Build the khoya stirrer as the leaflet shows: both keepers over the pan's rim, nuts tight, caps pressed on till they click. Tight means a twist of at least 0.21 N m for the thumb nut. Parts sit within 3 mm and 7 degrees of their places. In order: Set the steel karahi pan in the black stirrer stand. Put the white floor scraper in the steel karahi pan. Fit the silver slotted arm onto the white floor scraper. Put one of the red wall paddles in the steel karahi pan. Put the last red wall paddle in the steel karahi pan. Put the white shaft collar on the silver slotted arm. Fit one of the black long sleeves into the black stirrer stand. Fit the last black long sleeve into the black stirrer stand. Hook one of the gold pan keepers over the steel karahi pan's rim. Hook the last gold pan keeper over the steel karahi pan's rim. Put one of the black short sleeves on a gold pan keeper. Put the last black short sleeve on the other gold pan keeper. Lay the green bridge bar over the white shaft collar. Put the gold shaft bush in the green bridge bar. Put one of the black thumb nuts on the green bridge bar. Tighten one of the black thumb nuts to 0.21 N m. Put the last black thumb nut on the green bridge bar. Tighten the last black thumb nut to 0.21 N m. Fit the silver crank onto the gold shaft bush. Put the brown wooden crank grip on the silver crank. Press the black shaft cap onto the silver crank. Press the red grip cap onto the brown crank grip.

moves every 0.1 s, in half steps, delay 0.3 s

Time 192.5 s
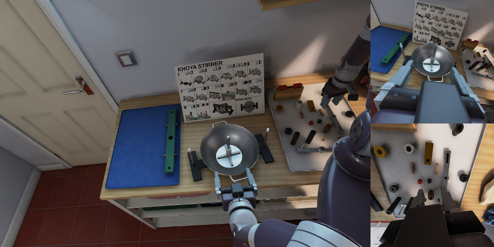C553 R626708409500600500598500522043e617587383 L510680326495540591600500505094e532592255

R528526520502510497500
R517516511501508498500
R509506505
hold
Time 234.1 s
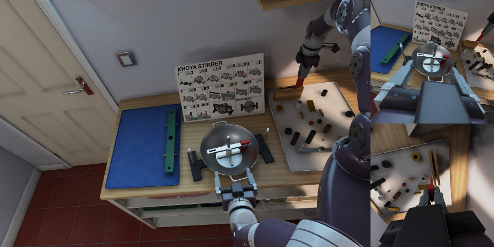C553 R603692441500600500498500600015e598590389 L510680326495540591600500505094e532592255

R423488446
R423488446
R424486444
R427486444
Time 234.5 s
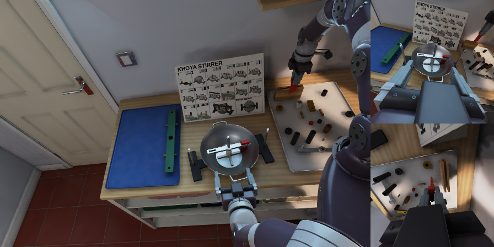C553 R591690431500600501498499600015e592581385 L510680326495540591600500506094e532592255

R428486443
R425486443
R424488444
R423490449
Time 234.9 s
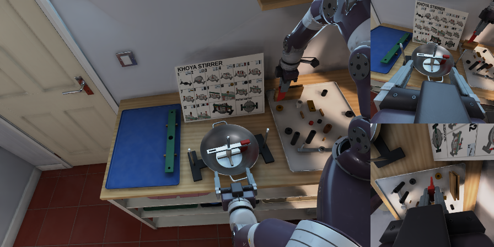C553 R575688420500600501498499600015e582575379 L510680326495540591600500505094e532592255

R418494452
R416496458
R415498463
R412496466
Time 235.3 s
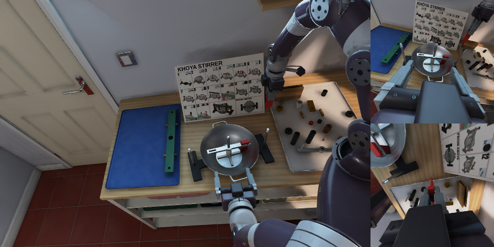C553 R558686409500600501498499600015e572570373 L510680326495540591600500506094e532592255

R417496467
R423496469
R440496475
R461496484
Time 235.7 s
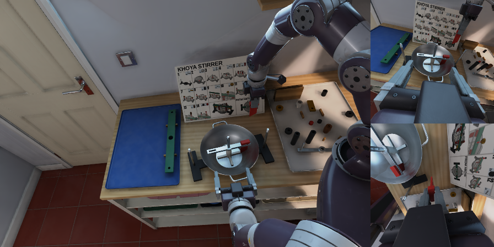C553 R540685401501600500498500600015e561570368 L510680326495540591600500506094e532592255

R482496493
R495496496
R500496497500502500500
hold
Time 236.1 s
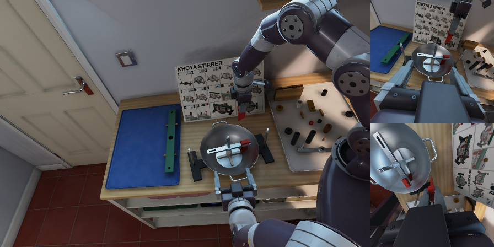C553 R529685397500600500498500600015e554571364 L510680326495540591600500506094e532592255

R501498498500500500500
hold
hold
hold
hold
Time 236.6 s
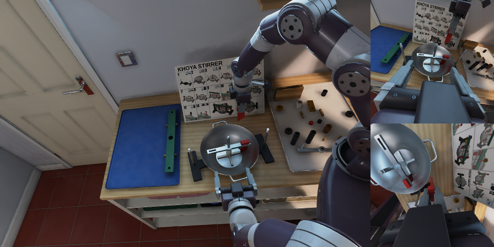C553 R528685397500600500498500600015e554571364 L510680326495540591600500505094e532592255

R502496497
hold
R502498497
R502498497
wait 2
R500498497500504500500
R497496495500510500500
R492496494500516500500
R486498492500524500500
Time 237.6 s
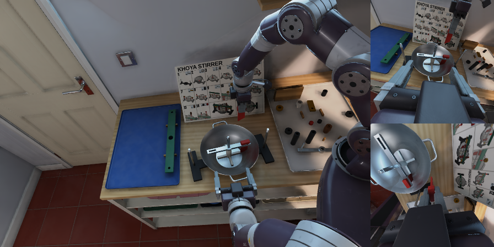C553 R529685397500600500499500600015e554571364 L510680326495540591600500505094e532592255

R482498491500530500500
R479498491502534501500
R480498489502536501500
R480498489500538500500
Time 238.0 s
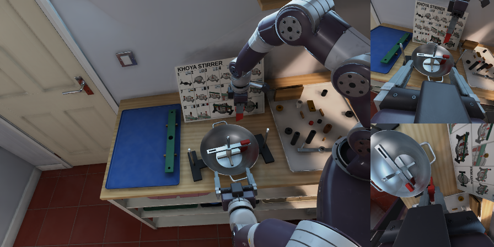C553 R526685396500600500513500599015e553572364 L510680326495540591600500505094e532592255

R480498489500538500500
R479498491499536502500
R479496491499536502500
R479496491500536500500
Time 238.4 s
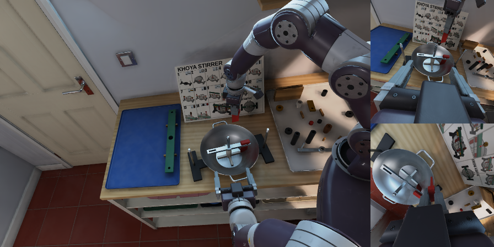C553 R521685394501600500540500592015e550572362 L510680326495540591600500505094e532592255

R479496491502536501500
R479496491502536501500
R481496492500538500500
R481498492500538500500
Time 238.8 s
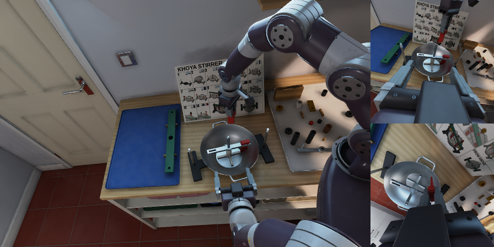C553 R517685393500600500563500578015e548573361 L510680326495540591600500505094e532592255

R480498489500536500500
R480496487500536500500
R479496488500536503500
R478496490500536503500
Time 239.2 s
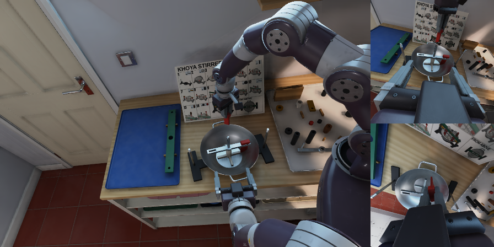C553 R512685392500600500582500557015e545575360 L510680326495540591600500506094e532592255

R479496488500536500500
R482496488500536500500
R484496485500536500500
R488498483500536500500
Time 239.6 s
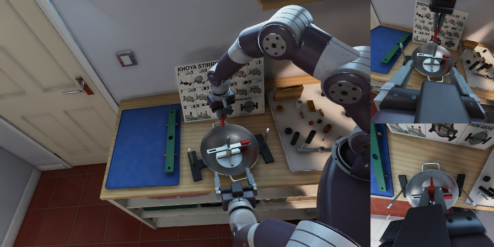C553 R507684390500600500595500532015e543575359 L510680326495540591600500505094e532592255

R491498480502538501500
R492500478502534501500
R495498483500522500500
hold
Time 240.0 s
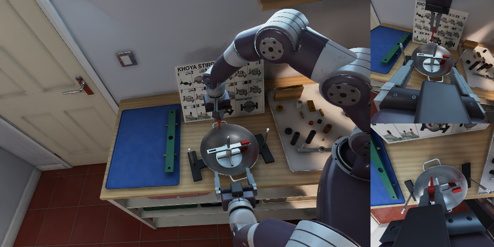C553 R504684387500600500600500505015e541576357 L510680326495540591600500505094e532592255

hold
hold
R499498492500514500500
R495496481500530500500
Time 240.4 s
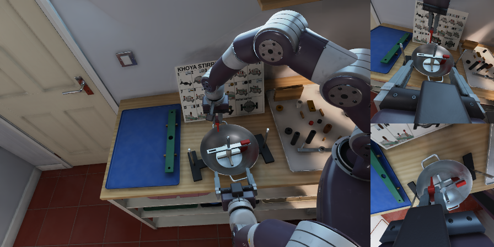C553 R502685384500600500600500492015e540576355 L510680326495540591600500505094e532592255

R494496475500538500500
R493496474500538500500
R494498475500536500500
R494498475500536500500
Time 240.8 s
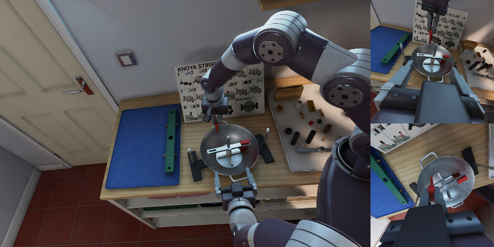C553 R502684382500600500597500478015e539576355 L510680326495540591600500505094e532592255

R493498477500536500500
R492496475502538501500
R492496475502536501500
R493498477499536502500
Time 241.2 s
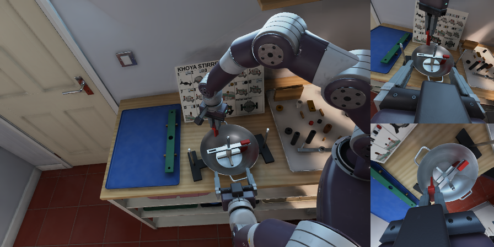C553 R500684378501600500587499452015e538575352 L510680326495540591600500505094e532592255

R495498478499536502500
R495498478500536500500
R495498478500538500500
R493498477500538500500
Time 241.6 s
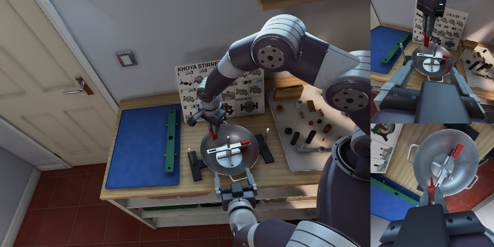C553 R498684373500600500571500429015e537574349 L510680326495540591600500505094e532592255

R492498475500536500500
R493498477500536500500
R495500478500534500500
R493500479500532500500
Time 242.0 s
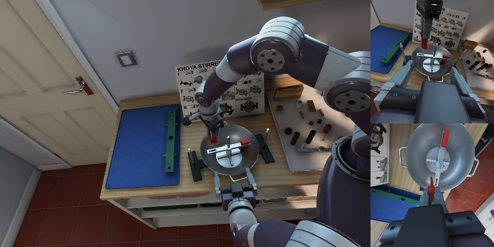C553 R496684369500600500548500413015e536574347 L510680326495540591600500505094e532592255

R495502483500524500500
R497504488500516500500
R501506493500510500500
R501506496
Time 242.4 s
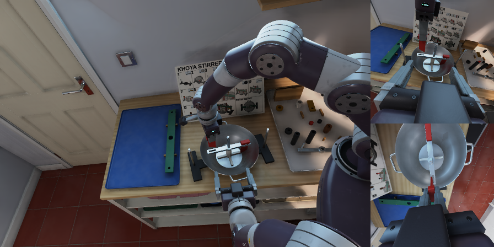C553 R494685364500600500525500403015e535574344 L510680326495540591600500505094e532592255

R501504498
R501502498
hold
hold
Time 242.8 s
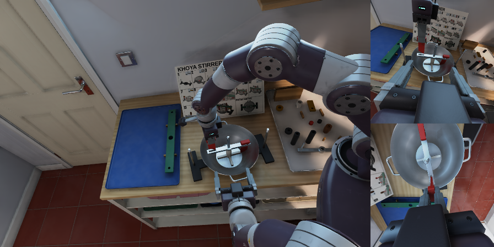C553 R494687363501600500520500402015e534575344 L510680326495540591600500505094e532592255

hold
R501500498
R500500500
R502502501
R502504501
R500506500
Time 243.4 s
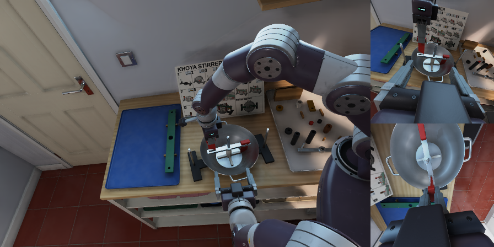C553 R494687363501600500520500402015e534576344 L510680326495540591600500505094e532592255

R500506500502502501500
R501506498
R502506497
R502508497
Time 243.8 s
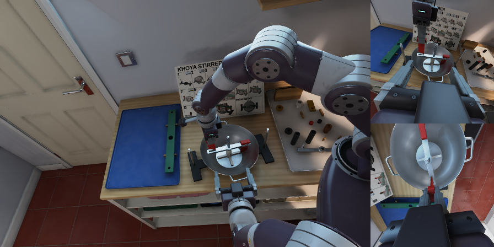C553 R494688364501600500520500402015e533577345 L510680326495540591600500505094e532592255

R503508500
R503508500
R503508500
R503508500
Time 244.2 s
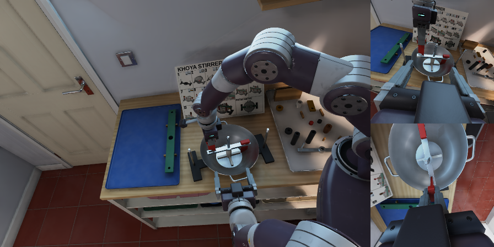C553 R494690364500600500519500402015e532578345 L510680326495540591600500505094e532592255

R504510498
R504510498
R504510498
hold
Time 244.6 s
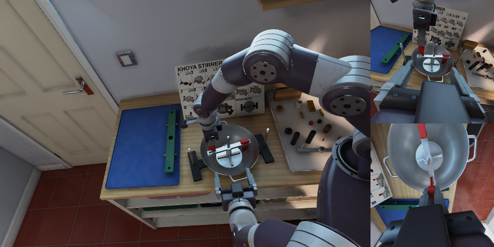C553 R494692364500600500519500402015e532579345 L510680326495540592600500505094e532592255

hold
hold
hold
hold
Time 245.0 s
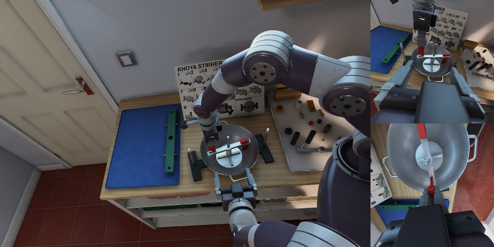C553 R494692364500600500519500402015e532579345 L510680326495540592600500505094e532592255

hold
hold
hold
hold
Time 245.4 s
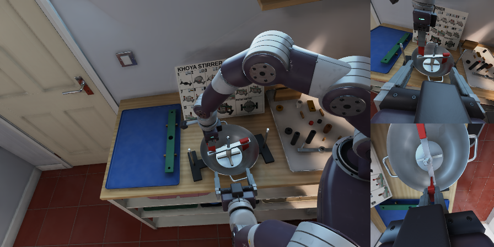C553 R494692364500600501519501402015e532580345 L510680326495540592600500505094e532592255

hold
hold
hold
R504504498
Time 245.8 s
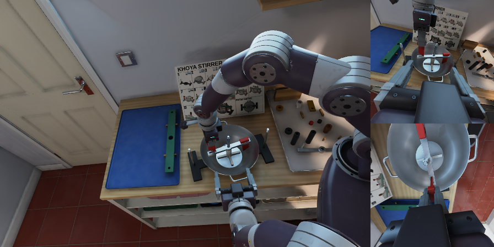C553 R494692364500600501519501402015e532580345 L510680326495540592600500505094e532592255

R504502498
R504498498
R501488498
R502482497
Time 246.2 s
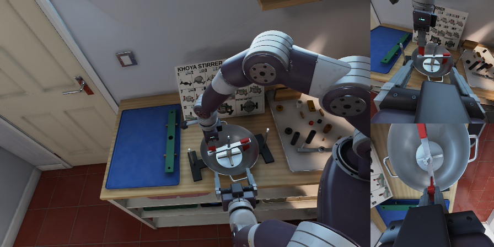C553 R494692364500600501519501402015e532579345 L510680326495540592600500505094e532592255

R502482497
R501486496
R501488496
R500492497
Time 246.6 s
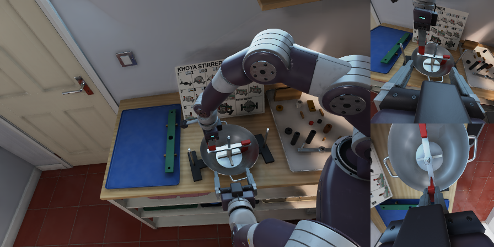C553 R494691364500600500519500402015e532578345 L510680326495540591600500505094e532592255

hold
hold
hold
hold
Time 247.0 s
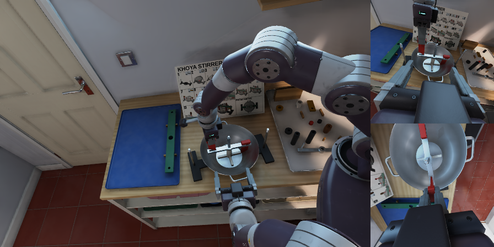C553 R494689364500600500519500402015e533577344 L510680326495540591600500505094e532592255

hold
R500498497
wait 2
R501500498
R501502498
R500502497
R500502497
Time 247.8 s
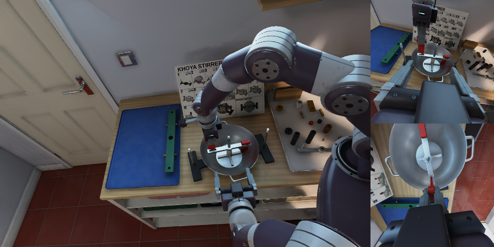C553 R494689364500600500519500402015e533577344 L510680326495540591600500505094e532592255

R501502498
hold
R501500498
hold
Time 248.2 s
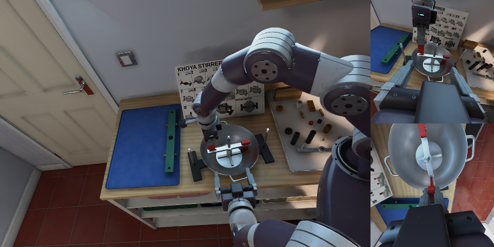C553 R494690364500600500519500402015e532578344 L510680326495540591600500505094e532592255

hold
hold
R502498497
R502500497
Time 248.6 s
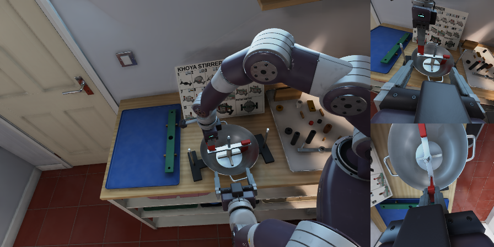C553 R494690364500600500519500402015e532578345 L510680326495540591600500505094e532592255

R504502498
R506504499
R506506499
R504506498
R503506500
R503508500
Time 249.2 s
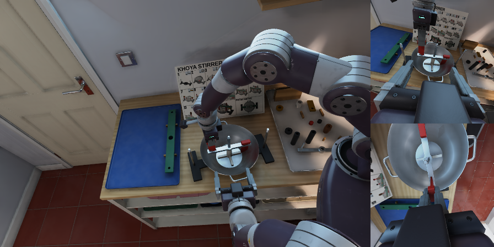C553 R494691364500600500519500402015e532579345 L510680326495540591600500505094e532592255

R501508498
R500508497
R500508497
R502508497
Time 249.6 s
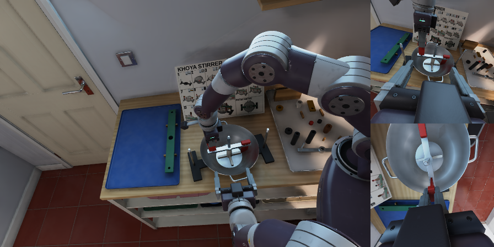C553 R494694364500600500519500402015e532580345 L510680326495540591600500505094e532592255

R502508497
R501506498
R501504498
hold
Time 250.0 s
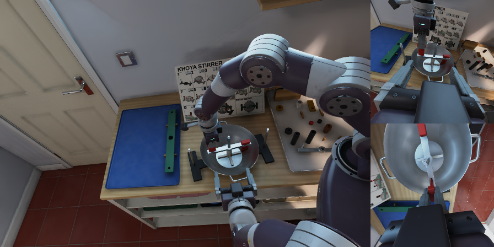C553 R494696364500600500519500402015e531582346 L510680326495540591600500505094e532592255

hold
hold
R502498497
hold
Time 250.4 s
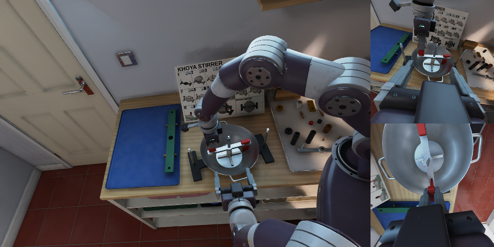C553 R494697364500600500519500402015e530583346 L510680326495540591600500505094e532592255

R504500498
R503502500
R503504500
R503504500
R501506498
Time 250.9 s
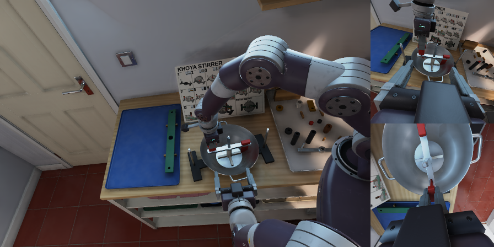C553 R494697364500600500519500402015e530583346 L510680326495540591600500505094e532592255

R501506498
R501504498
R501502498
R502500497
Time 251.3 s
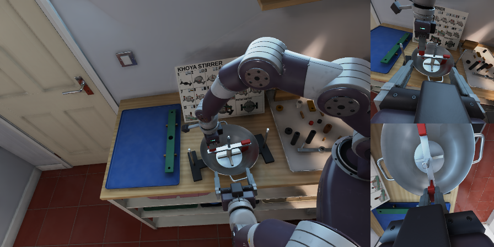C553 R494699364500600500519500402015e530584346 L510680326495540591600500505094e532592255

hold
hold
R501498498
hold
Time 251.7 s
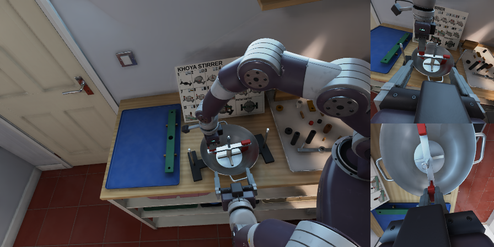C553 R495699364500600500519500402015e530584346 L510680326495540591600500505094e532592255

R501500498
R501504498
R502510497
R502514497
R501518498
R501520498
R501520498
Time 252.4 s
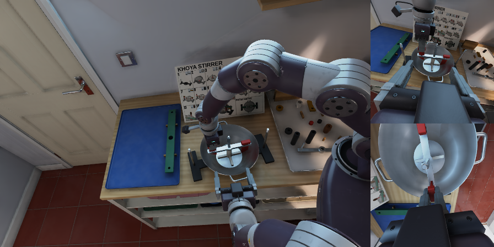C553 R495701364500600500519500402015e529586347 L510680326495540591600500505094e532592255

R501520498
R502518497
R501512498
R501510498
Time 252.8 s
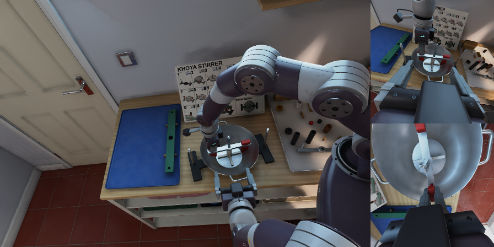C553 R494706364500600500519500402015e528589347 L510680326495540591600500505094e532592255

R502508497
R502504497
hold
R501498498
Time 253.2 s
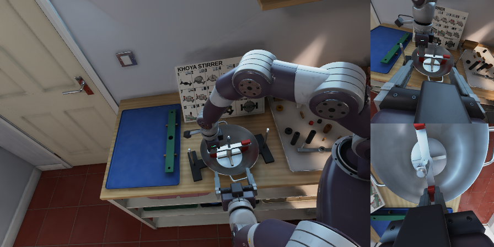C553 R494709364500600500519500402015e527592348 L510680326495540591600500505094e532592255

hold
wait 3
R501496498500500500514
R501494498500500500507
R501486498
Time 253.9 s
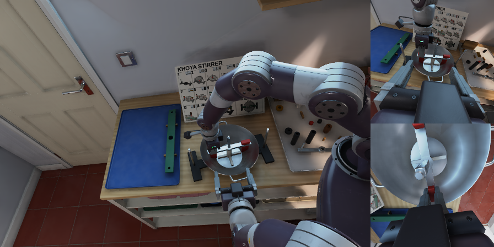C553 R494710364500600500519500402015e527593348 L510680326495540591600500505094e532592255

R502474497500500500509
R502458497500500500512
R502446497
R502440497500500500503
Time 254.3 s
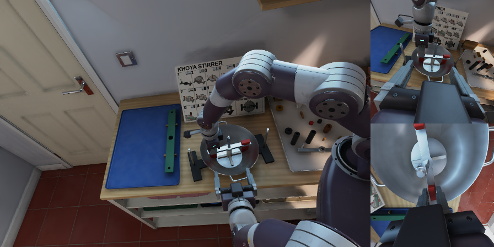C553 R494708364500600500519500402022e527592348 L510680326495540591600500505094e532592255

R502438497
R502442497
R502446497
R501454498498500499503
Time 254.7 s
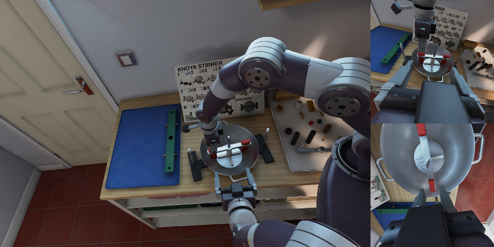C553 R495697364500600500519500402037e530584346 L510680326495540592600500505094e532592255

R503468500
R503482500
hold
hold
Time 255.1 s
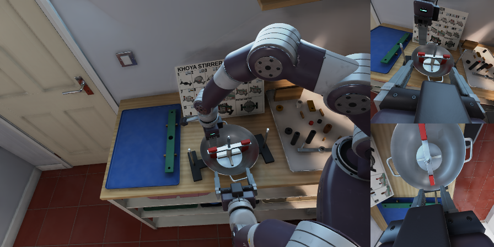C553 R495687364500600500519500402040e534576344 L510680326495540592600500505094e532592255

hold
R507498503
R518498512
R533498523502500501500
R546498532
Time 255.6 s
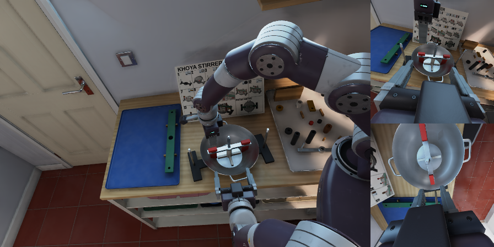C553 R495685364500600500519500402040e535574344 L510680326495540591600500505094e532592255

R560500540
R568500549500500500503
R572498555
R575498557501500498496
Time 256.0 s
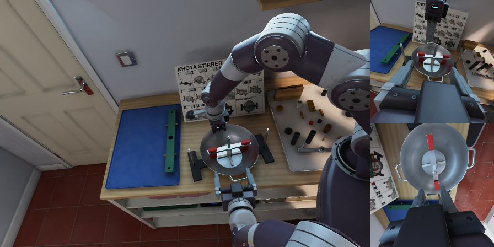C553 R503685370500600500519500402040e538573347 L510680326495540592600500505094e532592255

R575498557
R574500554
R575504550
R577508544
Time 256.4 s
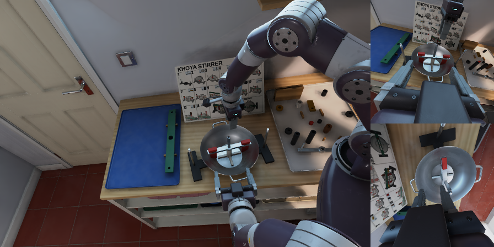C553 R518686382499600500519500402039e546571355 L510680326495540591600500505094e532592255

R579514542
R580518541501500498503
R580518541
R578516540501500498495
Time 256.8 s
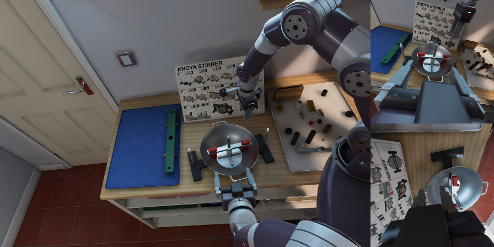C553 R534687393499600500519500402039e555571362 L510680326495540591600500505094e532592255

R580516538
R579516535
R579518535
R578520537
